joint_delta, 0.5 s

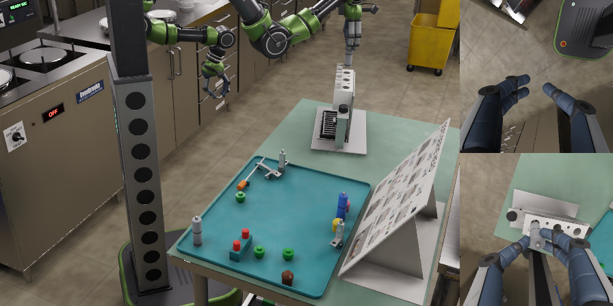R joints -5 28 94 34 -107 121, 615 -124 1194, 1 -10 -100, -20 -97 10, 13, tips 0 -16 144, 12 13 147, -12 15 146. L joints 2 -27 109 0 -110 0, 249 228 910, 19 1 -98, -98 -4 -19, 20, tips 0 19 145, 12 -18 147, -12 -18 147. Torso joints 841. Base. Camera -266 -1610 1772, 25 82 -51, 96 -29 0

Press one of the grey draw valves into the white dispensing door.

R502495496503509494487t500519492i500483493m500483492 L500500500500500500501t500500500i500500500m500500500 B500500500
